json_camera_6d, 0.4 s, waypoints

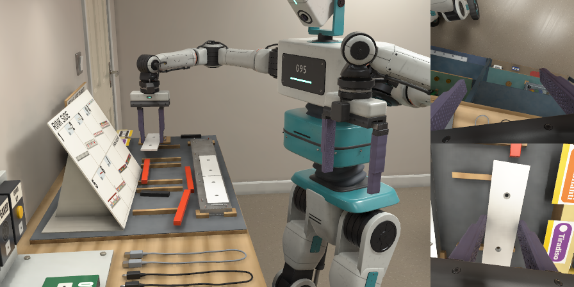R -218 -16 1696, 1 96 28, -100 1 0, 53. L 275 67 1006, 1 96 28, 44 25 -86, 128. Base. Camera 531, -1 -96 -28
{"right": {"position": [-0.218, -0.016, 1.696], "rotation": [0.007, 0.284, -0.959, -1.000, 0.013, -0.003], "gripper": 0.053}, "left": {"position": [0.275, 0.067, 1.006], "rotation": [0.897, -0.136, 0.422, 0.443, 0.248, -0.862], "gripper": 0.128}, "base": [0.000, 0.000, 0.000]}

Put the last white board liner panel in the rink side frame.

{"right": {"position": [-0.081, -0.022, 1.704], "rotation": [0.065, 0.278, -0.958, -0.998, 0.030, -0.060], "gripper": 0.043}, "left": {"position": [0.276, 0.067, 1.006], "rotation": [0.896, -0.135, 0.422, 0.443, 0.248, -0.861], "gripper": 0.128}, "base": [0.000, 0.000, 0.000]}
